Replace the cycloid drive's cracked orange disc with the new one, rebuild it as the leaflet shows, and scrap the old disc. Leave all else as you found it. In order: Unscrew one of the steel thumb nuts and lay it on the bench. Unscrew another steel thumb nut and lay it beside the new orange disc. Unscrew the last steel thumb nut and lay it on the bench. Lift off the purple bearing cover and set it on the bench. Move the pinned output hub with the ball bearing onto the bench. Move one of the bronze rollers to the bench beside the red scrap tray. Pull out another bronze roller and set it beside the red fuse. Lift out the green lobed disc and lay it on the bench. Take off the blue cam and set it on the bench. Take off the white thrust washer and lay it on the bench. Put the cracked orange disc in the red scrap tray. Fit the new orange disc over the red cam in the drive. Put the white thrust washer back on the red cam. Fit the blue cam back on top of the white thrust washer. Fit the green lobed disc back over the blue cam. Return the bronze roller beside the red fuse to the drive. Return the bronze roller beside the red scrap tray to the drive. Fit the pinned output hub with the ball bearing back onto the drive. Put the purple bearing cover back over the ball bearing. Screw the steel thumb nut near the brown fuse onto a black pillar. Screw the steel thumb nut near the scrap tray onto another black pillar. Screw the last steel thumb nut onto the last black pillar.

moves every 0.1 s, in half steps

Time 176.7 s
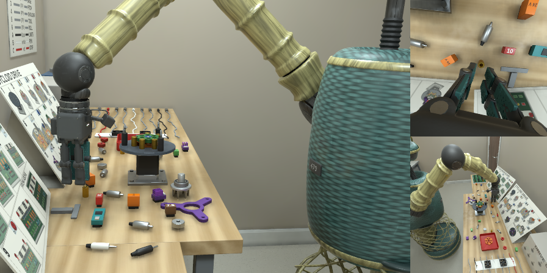C513 R431581481501600500496500400021e497453554

hold
hold
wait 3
R500502500
R500506500
R502510499
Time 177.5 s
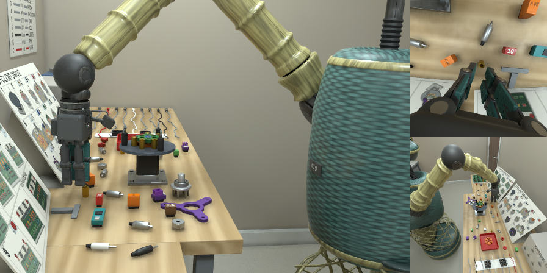C513 R431581481500600500496500400021e496454554

R502514499
R502518499
R500518500
R500514500
R500508500
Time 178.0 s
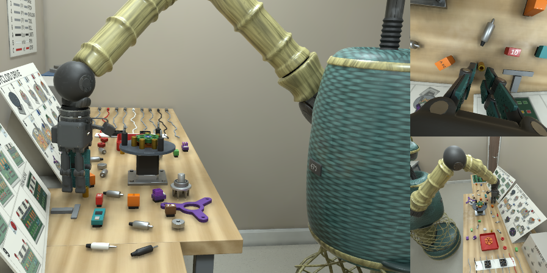C513 R431586481500600500496500400021e495455553

hold
hold
hold
R502500499500500500488
hold
R500500500
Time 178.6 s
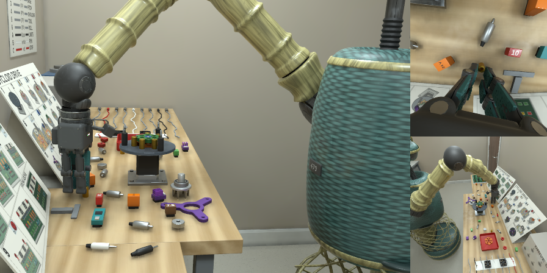C513 R431586481500600500496500400013e495455552

hold
hold
hold
R500494500
R500486500
R503464501
